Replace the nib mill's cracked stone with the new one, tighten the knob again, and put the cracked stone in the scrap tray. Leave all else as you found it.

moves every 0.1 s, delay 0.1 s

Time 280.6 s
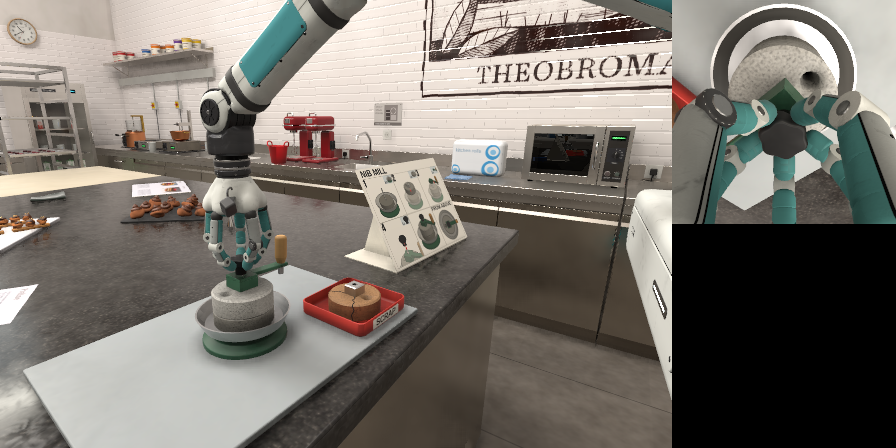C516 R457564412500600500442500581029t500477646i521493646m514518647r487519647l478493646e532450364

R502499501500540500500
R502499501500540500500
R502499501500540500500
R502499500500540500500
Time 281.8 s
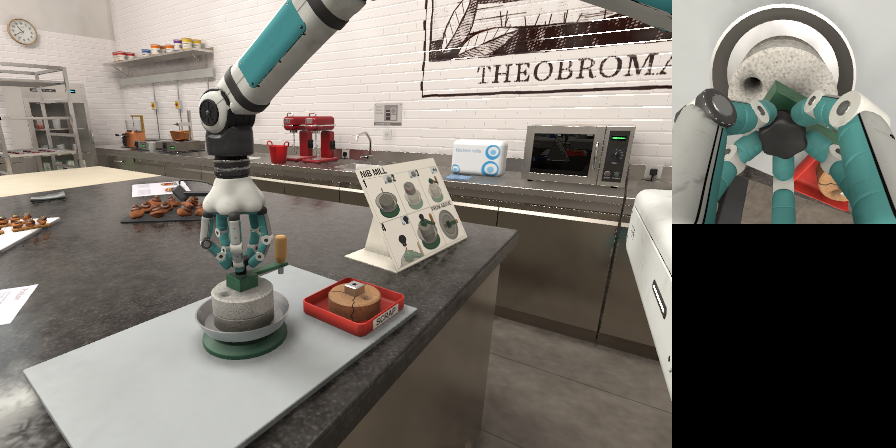C516 R457564412500600500594500533029t500477646i521493646m513518647r486518647l478493647e532450364

R502499500500523500500
hold
hold
hold
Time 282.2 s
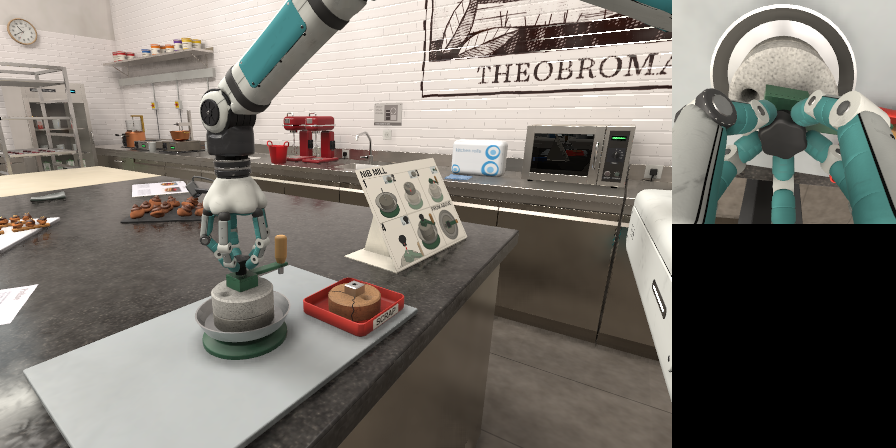C516 R457564412500600500599500514030t500477647i522493646m513518647r486519647l478492647e532450364

Rt500507497i491503496m494492496r506491496l509504496
Rt500501500i499500500m500499500r500499500l501500500
Rt500499500i501500500m500501500r500501500l499500500
Rm500501500
Rt500499499i500500499m500501499r500500499l499500499
Ri501500499m500501499r499501499
Rt500495499i504499499m503504499r497504499l495499499
Rt500494500i506498500m504506500r496505500l495499500
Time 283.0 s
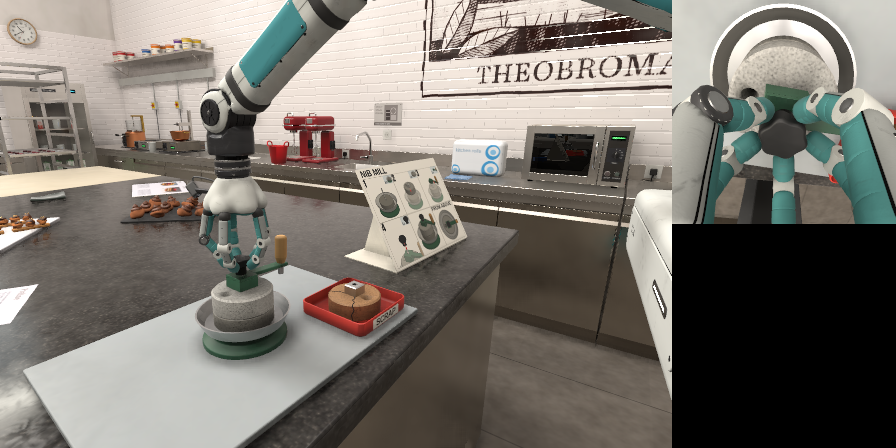C516 R457564412500600500599500514036t500474646i524492646m515521647r485521646l475492646e532450364

Rt500496500m503504500r497504500l496499500
Ri502499501r499502500
hold
hold
R501499500500480500500
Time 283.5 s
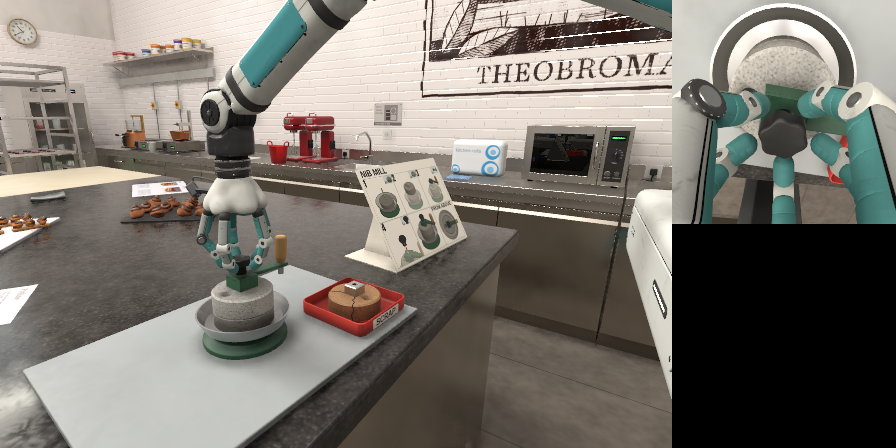C516 R457564412500600500599500514045t500470646i529491647m518524647r482524646l471491646e532450364

R501499500500459500500
R501499500500452500500
R502499500500451500500
R502499500500451500500
